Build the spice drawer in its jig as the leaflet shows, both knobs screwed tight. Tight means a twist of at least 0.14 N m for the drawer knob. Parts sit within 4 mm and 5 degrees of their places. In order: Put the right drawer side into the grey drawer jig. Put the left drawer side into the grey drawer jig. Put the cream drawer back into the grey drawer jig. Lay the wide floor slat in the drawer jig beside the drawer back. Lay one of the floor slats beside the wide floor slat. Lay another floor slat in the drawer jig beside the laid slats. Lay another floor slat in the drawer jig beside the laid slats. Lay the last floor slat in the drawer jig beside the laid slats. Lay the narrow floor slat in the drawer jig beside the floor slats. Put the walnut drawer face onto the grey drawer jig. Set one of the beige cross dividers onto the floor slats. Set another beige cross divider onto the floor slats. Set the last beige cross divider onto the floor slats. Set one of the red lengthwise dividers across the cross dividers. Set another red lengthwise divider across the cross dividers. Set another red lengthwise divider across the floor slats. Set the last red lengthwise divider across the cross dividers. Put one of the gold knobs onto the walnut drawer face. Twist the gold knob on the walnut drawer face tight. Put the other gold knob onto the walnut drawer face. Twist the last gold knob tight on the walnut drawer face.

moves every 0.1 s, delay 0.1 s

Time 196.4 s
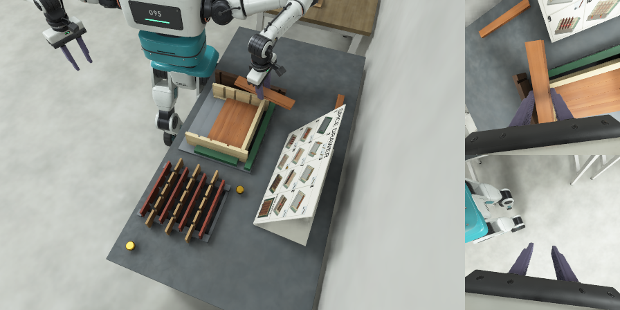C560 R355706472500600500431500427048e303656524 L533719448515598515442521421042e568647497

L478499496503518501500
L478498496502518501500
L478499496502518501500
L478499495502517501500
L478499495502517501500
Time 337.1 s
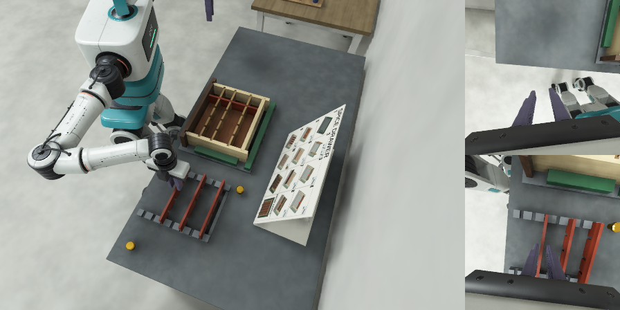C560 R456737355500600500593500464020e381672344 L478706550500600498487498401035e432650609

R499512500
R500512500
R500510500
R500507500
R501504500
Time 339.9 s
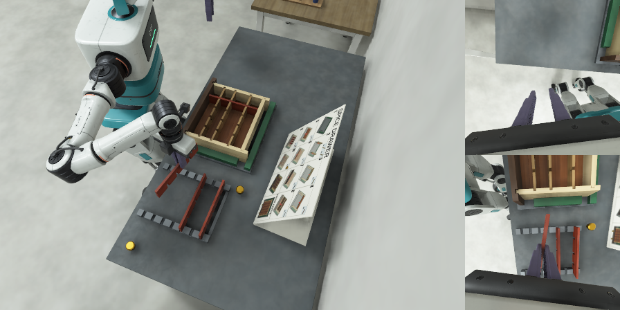C560 R464716368500600499583500443007e396671341 L478706550500600498487498401035e432650609

R520499532501518499500
R520500531500518499500
R519500531500518500500
R518500531501518500500
R518500531501518499500e533496508
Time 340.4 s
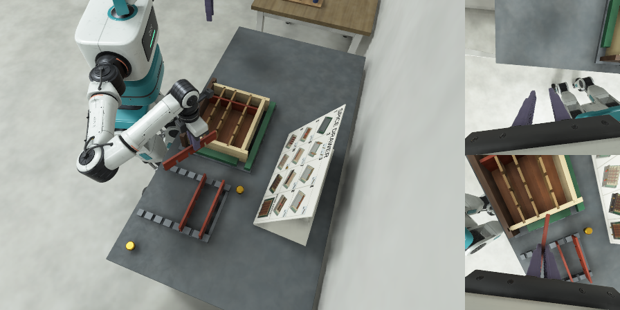C560 R475716387500600499556500417007e420670343 L478706550500600499487499401035e432650609

R519501531500518499500
R520501531500518500500
R520501530500517500500
R519501530500517500500e532495515
R519500531500518499500
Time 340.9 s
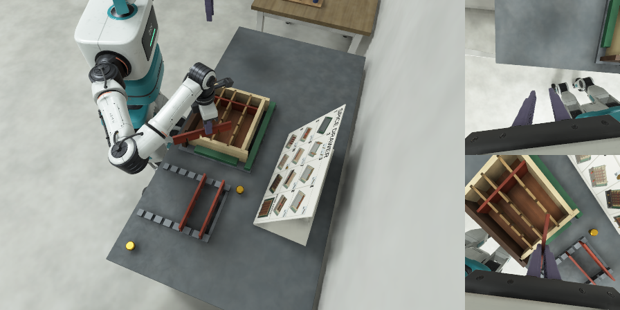C560 R485716402499600499529500404007e436669348 L478706550500600498487498401035e432649610

R520499531501518499500
R521500531501518500500
R521501531500518500500
R520500532500517499500
R519499531500516499500
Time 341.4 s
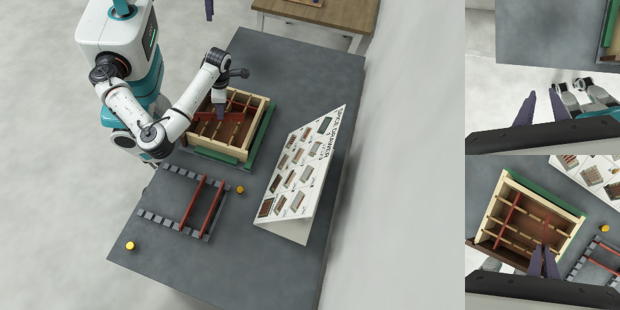C560 R495717418499600500495500400007e453667360 L478705550500600499487499401035e432650609

R518499528500515499500
R516500525500514499500
R514501521501512500500
R510507515501508500500
R506512509500504499500
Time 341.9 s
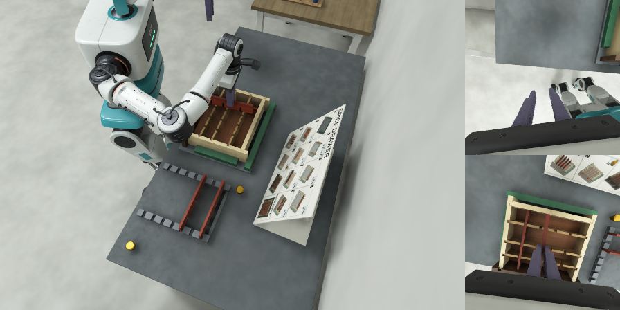C560 R504717433499600500468500405007e465666372 L478706550500600499487499401035e432650609

R502512504500502499500
R500509501
R500505500
hold
hold
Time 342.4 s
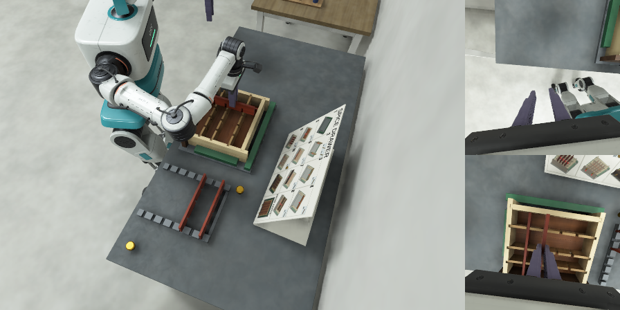C560 R506722435500600500464500407007e466668374 L478706550500600498487498401035e432650609

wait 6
R500502500
R501504499
R501504499
R501503499
R500504500
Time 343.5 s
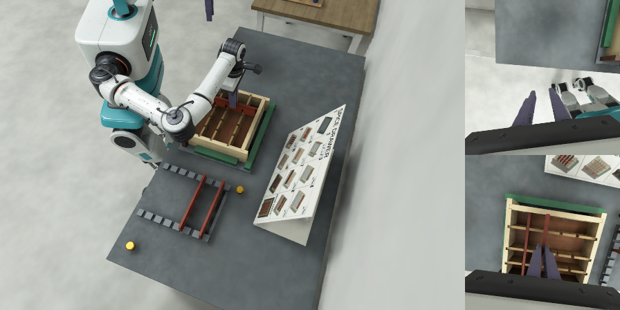C560 R506723435500600500464500407007e466669373 L478706550500600498487498401035e432650609

R500505500
R500505500
R500504500
R500504500
R500504500
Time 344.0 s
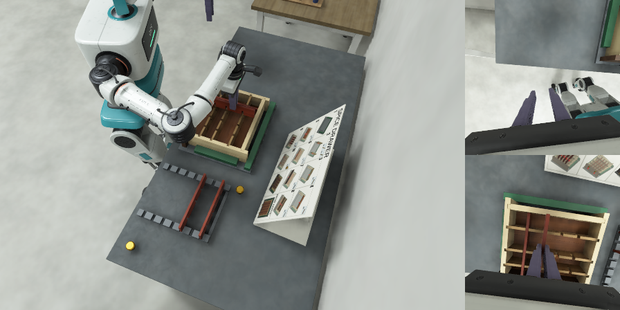C560 R506725435500600500464500407007e466670373 L478706550500600498487498401035e432650609

R500504500
R500504500
R500505500
R500505500
R499505500
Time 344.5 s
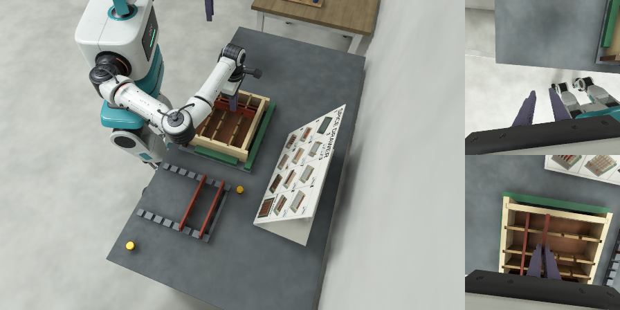C560 R506728435500600500464500407007e466671373 L478706550500600498487498401035e432650609

R499505500
R500506500
R501506501
R501505501
R500503500
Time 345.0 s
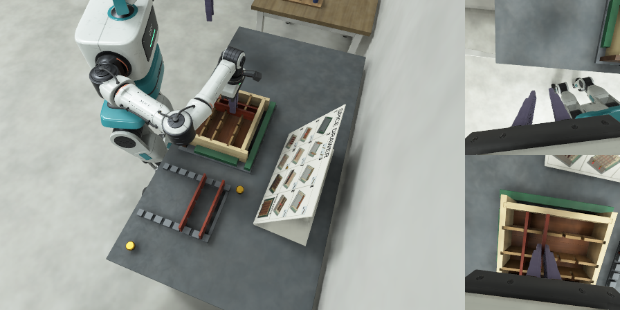C560 R506731435500600500464500407007e466672373 L478706550500600498487498401035e432650609

R500503500
R500503500
hold
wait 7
R500500499
hold
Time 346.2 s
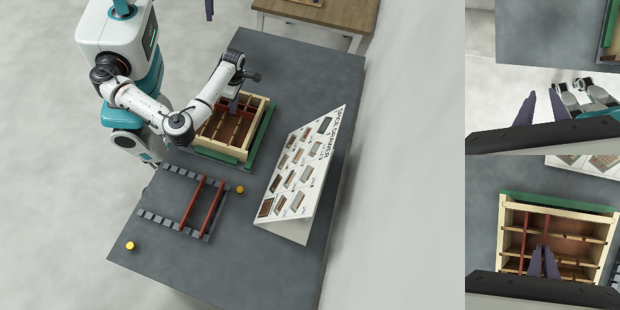C560 R506733435500600500464500407007e466673373 L478706550500600498487498401035e432650609

hold
R500501500499500500500
hold
R499501500
R499501500
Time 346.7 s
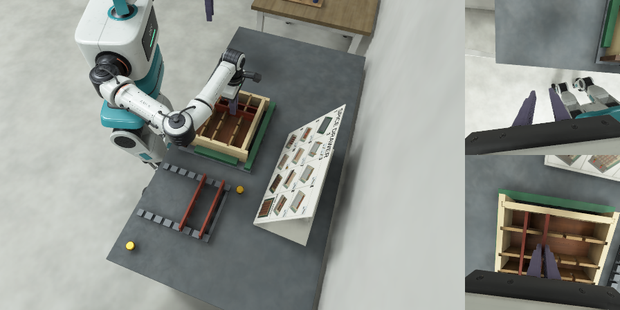C560 R506733435500600499464499407007e466673373 L478706550500600498487498401035e432650609

R500502500
hold
R500501499
R500502499
hold
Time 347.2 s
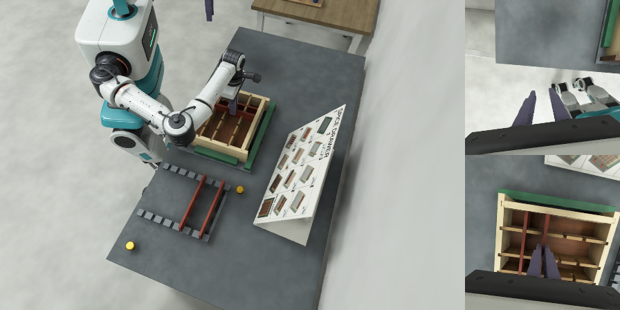C560 R506733435500600499464499407007e466673373 L478706550500600498487498401035e432650609

R500503500
R500503500
R500504500
R500504500
R500504500
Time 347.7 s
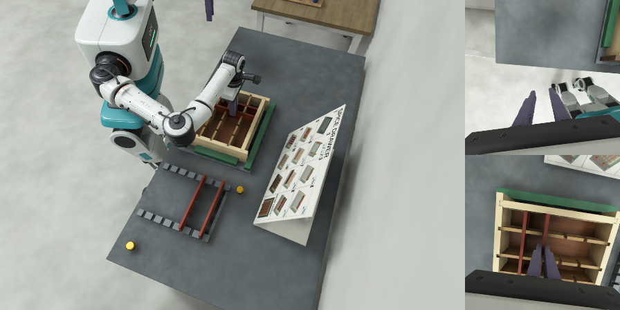C560 R506735435500600499464499407007e466674373 L478706550500600498487498401035e432650609

R500504500
R499504500
R499503500e500498500
R500503500
R500503500
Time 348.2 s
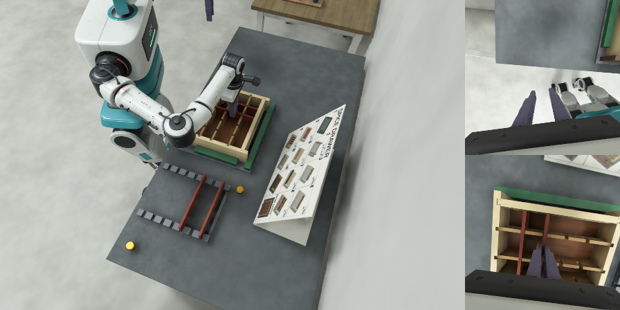C560 R506737435500600499464499407007e466675373 L478705550500600498487498401035e432650609

R500503500
R500502500
R500502500
R500502500
R500502500
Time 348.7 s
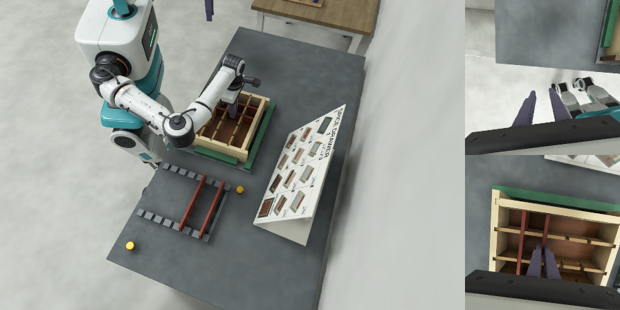C560 R506739435500600499464499407007e466675373 L478706550500600498487498401035e432650609

R500503500500500500500
hold
R500500500
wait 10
R500500500500500500514
R500500500500500500513
hold
hold
hold
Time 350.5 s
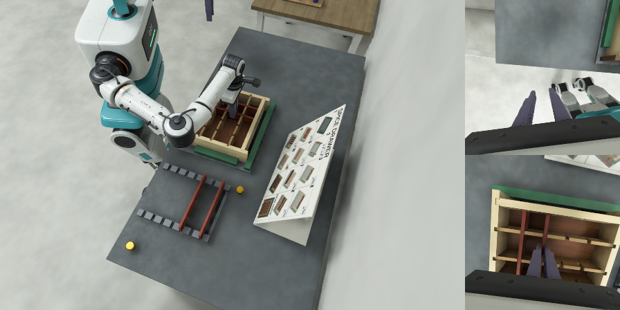C560 R506739435500600499464499407015e466675373 L478706550500600498487498401035e432650609

hold
hold
hold
R500492500
R500483499
R500471500
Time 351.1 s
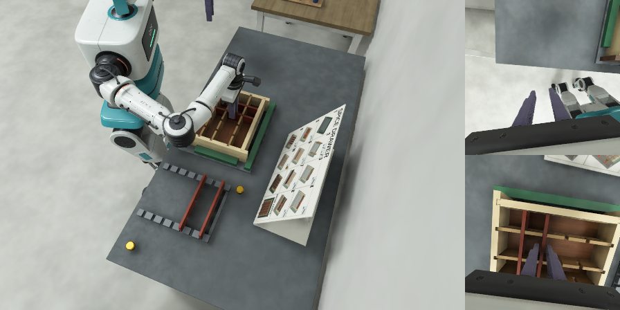C560 R506735435500600499464500407020e466673373 L478706550500600498487498401035e432650609

R498464497500498500500
R493470484500492500500
R488483468500487501500
R485494460500484501500
R484499460500482500500
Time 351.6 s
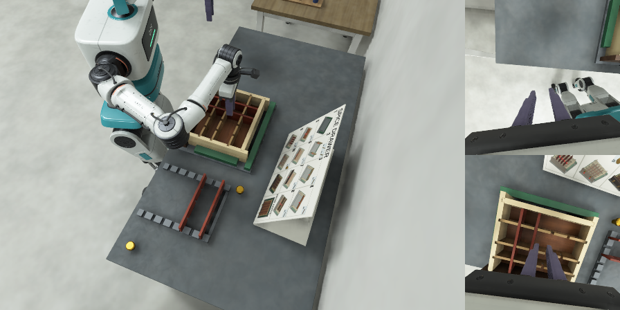C560 R502723426500600500477500403020e462669367 L478706550500600498487498401035e432650610

R484501461500481500500
R485501461500481501500
R485500461499482501500
R485499462499482500500
R485500462500482500500
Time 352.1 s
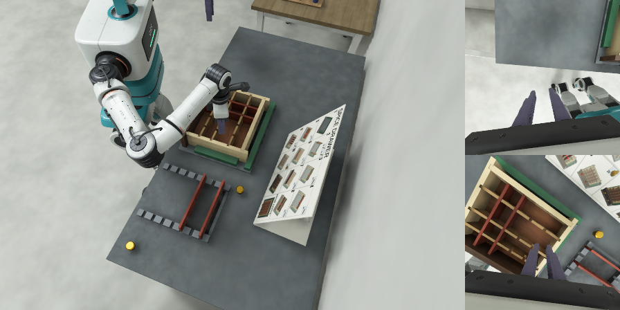C560 R494723404500600500512499401020e445670353 L478706550500600498487498401035e432650610

R486501462500482501500
R486501462500482501500
R485501463500482500500
R485500463499481500500
R486500462499481500500
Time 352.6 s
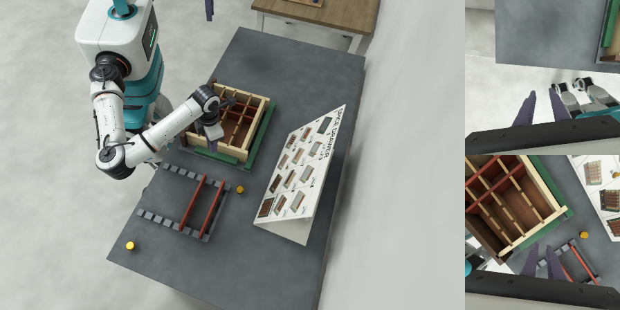C560 R487723384501600500545500411020e426671344 L478706550500600498487498401035e432650610

R486500461500482501500
R486501461500482501500
R485501462499481500500
R485502462499481500500
R485501461500482500500
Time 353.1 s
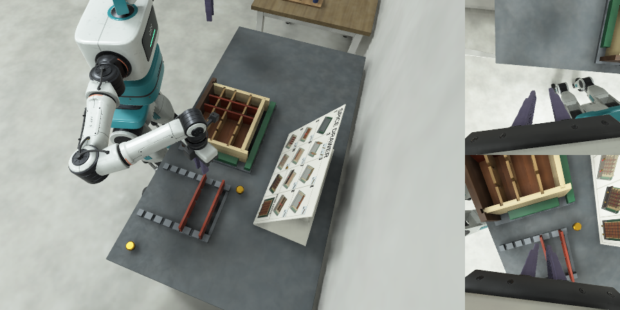C560 R479723363500600500573500432020e409671341 L478706550500600498487498401035e432650610

R485501460500482500500
R484502462499483500500
R485505465499484500500
R489513472500487500500
R492521480500491500500e490503501 Le500500500
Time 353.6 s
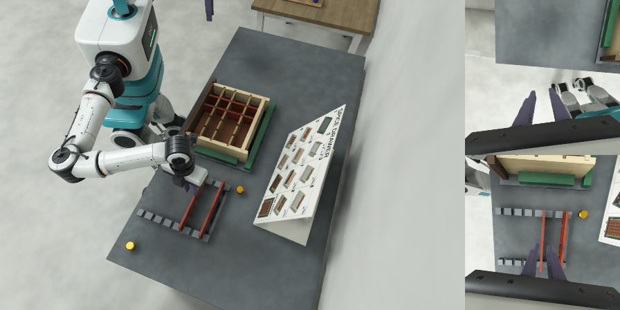C560 R471725343500600500591500458020e396670341 L478706550500600498487498401035e432650610

R496524490499495500500
R499522496499498500500
R499517500
R500510500
R501505500
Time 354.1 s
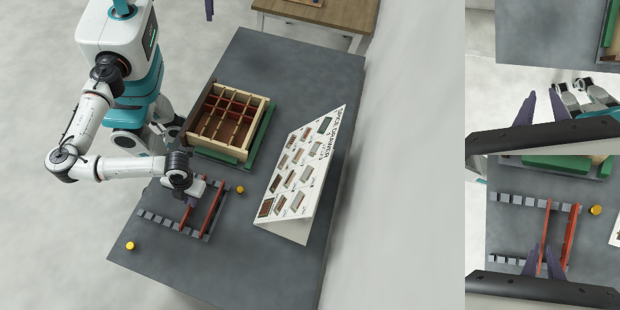C560 R469736340500600500593500464020e393671342 L478706550500600498487498401035e432650610

hold
hold
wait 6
R500503500
R500507500
R499511500
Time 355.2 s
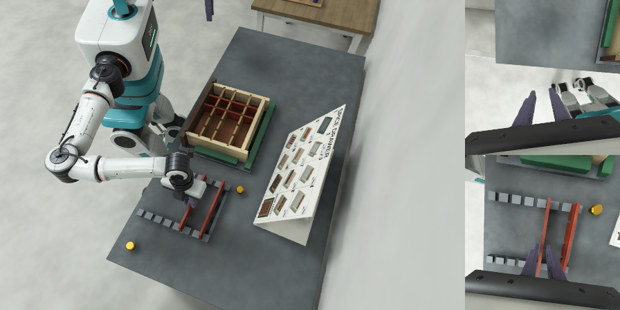C560 R470738340500600500593500464020e393671342 L478706550500600498487498401035e432650609

R499512499
R499511500
R500509500
R500507500
R501504500
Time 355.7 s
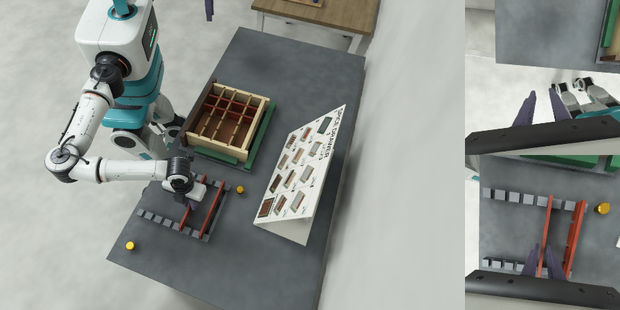C560 R469743339500600500593500464020e393671342 L478706550500600498487498401035e432650609

R500502500
hold
hold
R500500500500500500480
hold
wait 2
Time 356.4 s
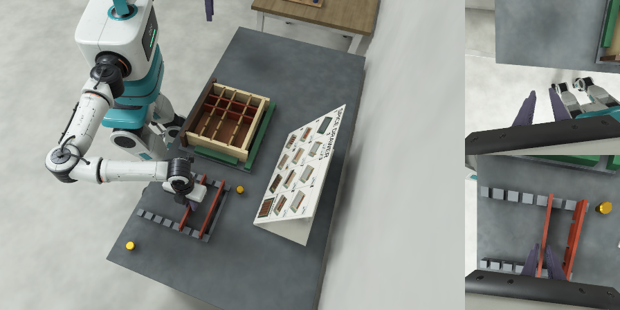C560 R469745339500600500593500464020e393671342 L478706550500600498487498401035e432650609

hold
hold
hold
hold
R500493501
R500484501
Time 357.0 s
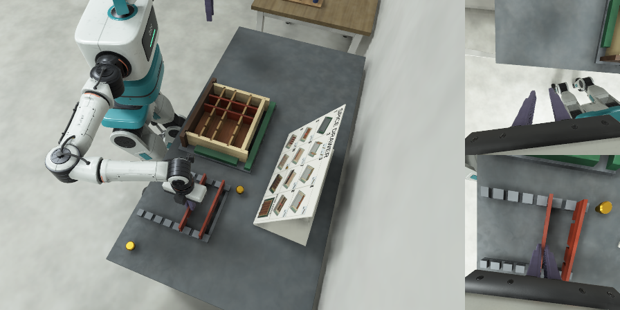C560 R469744339500600500593500464007e393671342 L478706550500600498487498401035e432650609

R499472501
R499462501
R500455501
R502453504500498501500
R506462515500493501500
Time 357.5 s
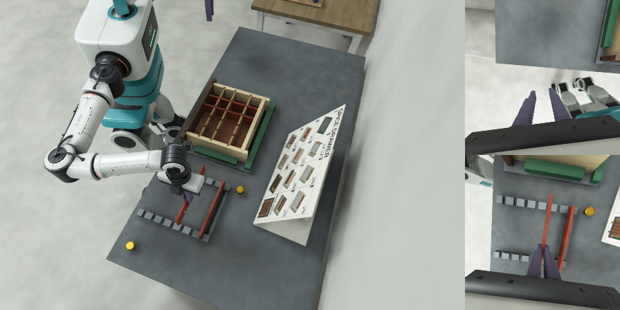C560 R469725340500600500593499464007e393670342 L478706550500600498487498401035e432650609

R510475526500487500500
R512488533500483500500
R514497534500482500500
R514501534501483500500
R514501534501483500500
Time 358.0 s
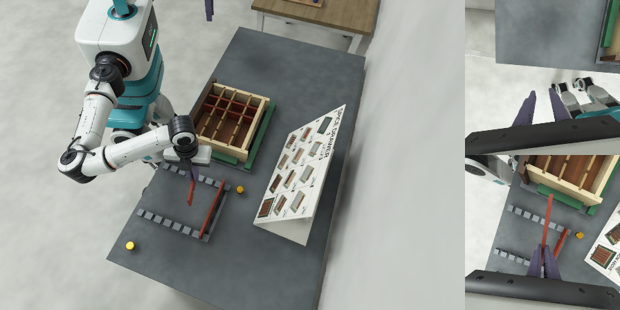C560 R475716356500600499600500491007e402670341 L478706550500600498487498401035e432650609

R513500533500482500500
R513500532500482500500
R512501531501482500500e522498502
R512501531501483500500
R512500531500483500500
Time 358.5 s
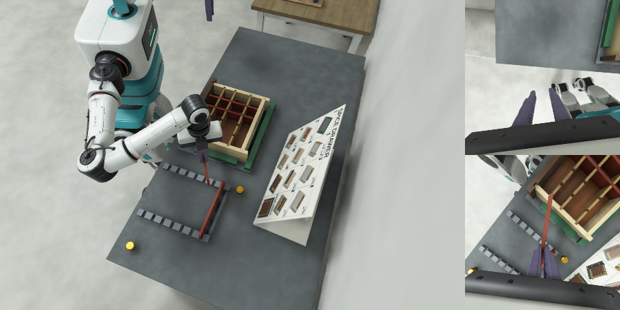C560 R481716374500600500597500524007e415671342 L478705550500600498487498401035e432649610

R513500530500482500500e525498506 Le500501499
R513500530501482500500
R512499530501483500500
R512499531500483500500
R513499532500482500500
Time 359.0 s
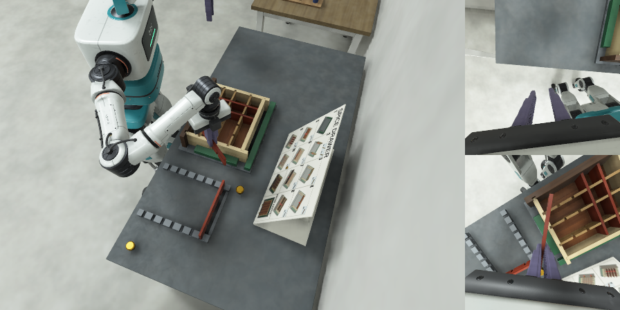C560 R488716390500600500584500555007e429670345 L478705550500600498487498401035e431649609

R514500533501482500500
R514501534501483499500
R514501534500483499500
R513500533500483500500e528496518
R513500532500483500500
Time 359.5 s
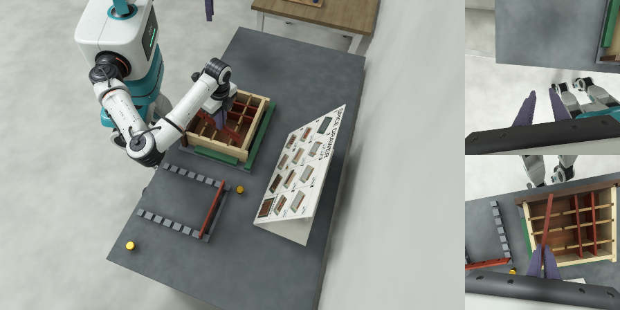C560 R495717409500600500561500579007e445670353 L478706550500600499487499401035e431649609

R512499530501484500500
R510500526501487500500e518493516
R508501522500489499500
R506506516500492499500e509494509
R504512511501495500500
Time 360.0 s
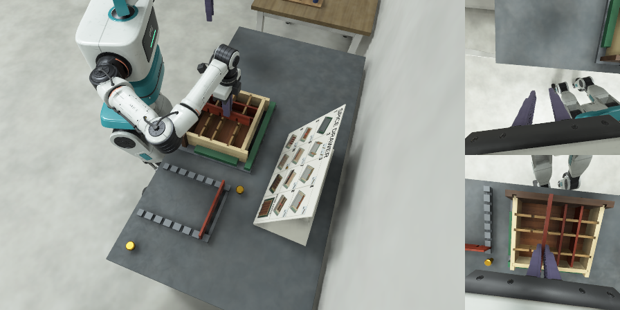C560 R500717423500600500538500592007e457667363 L478706550500600498487498401035e431650609

R501513505501498500500
R499511502
hold
hold
hold
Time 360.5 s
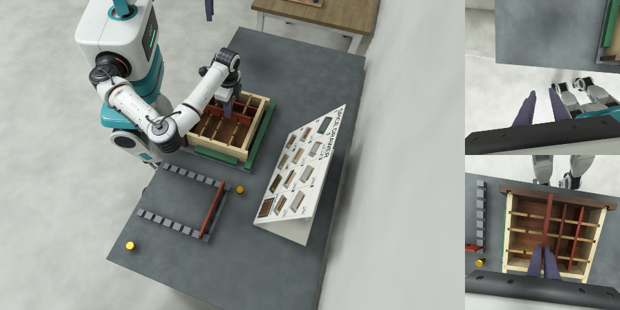C560 R500722425500600500536499593007e458668364 L478706550500600498487498401035e431650609

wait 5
R500501499
R501502499
R501503499
R500503500499500500500
R500503500
R500503500
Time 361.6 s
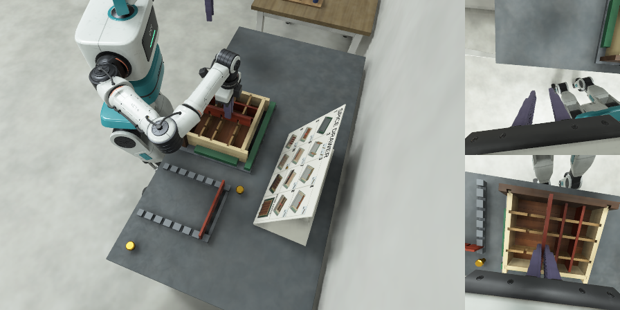C560 R500723425500600500536500593007e458668364 L478706550500600498487498401035e431650609

R500503500
R500504500
R499504500
R499504500
R500504500
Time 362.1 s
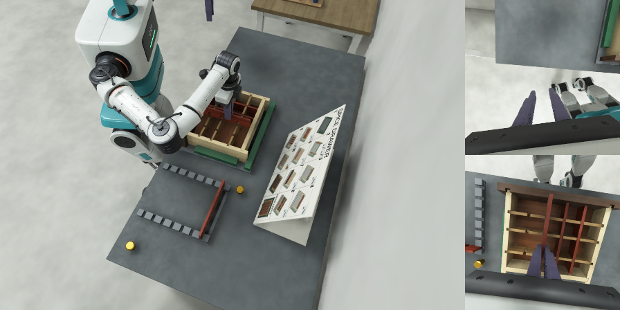C560 R500725425500600500536500593007e458669363 L478706550500600498487498401035e431650609

R500505500
R500505500
R500505500
R500505500
R500505500
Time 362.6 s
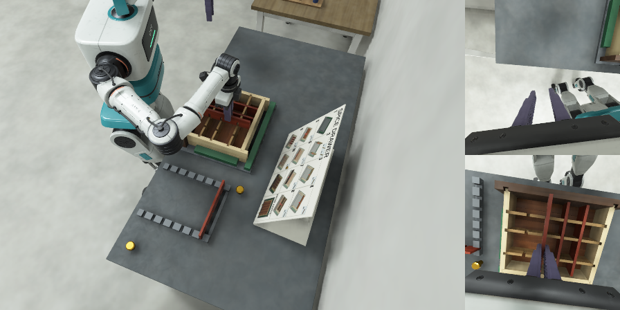C560 R500728425500600499536500593007e458670363 L478706550500600498487498401035e431650609

R500505500
R500505500
R500505500
R500504500
R500504500
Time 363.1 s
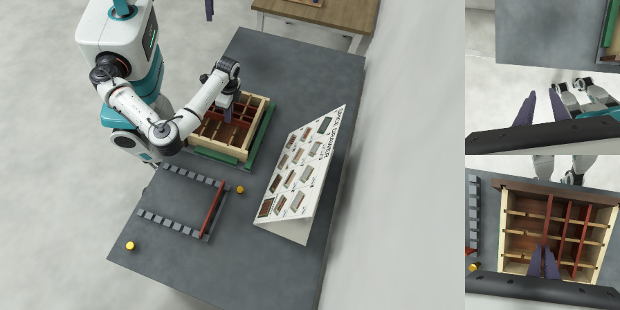C560 R500731425500600500536500593007e458672363 L478706550500600498487498401035e431650609

R500503500
R500502500
R500501500
hold
hold
